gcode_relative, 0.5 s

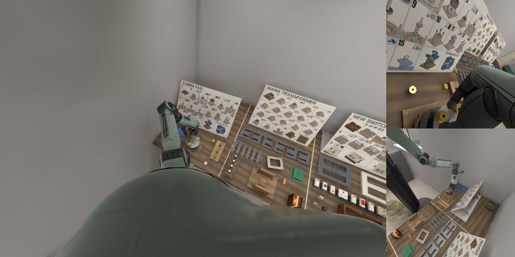R 603 -162 121, -28 2 -96, -8 -100 0, 15, tips 19 32 149, 21 80 150, 8 52 89, -13 48 80. Base. Head -17 57. Camera 96 -21 1001, 52 -16 -84, -30 -95 0

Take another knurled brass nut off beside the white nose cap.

G91 G1 X-0.3 Y-0.4 Z-13.3 A0.0 B0.0 C0.0 S7.4
M100 (thumb) 0.0 5.2 0.5
M100 (index) 0.6 -4.8 -0.1
